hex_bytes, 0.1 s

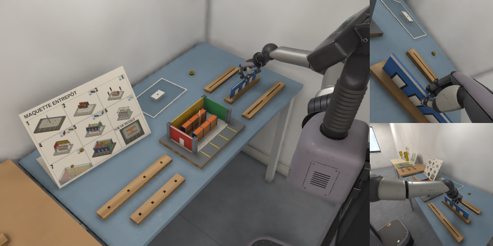R 267 996 1335, 0 100 0, -76 0 65, 0, tips 13 33 105, 20 46 105, 5 46 105, -9 34 53. Base. Camera 1809, -1 69 72, 100 1 0

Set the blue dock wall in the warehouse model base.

8077FF77B800800800FFF800800800800800800800800800800800800800800800
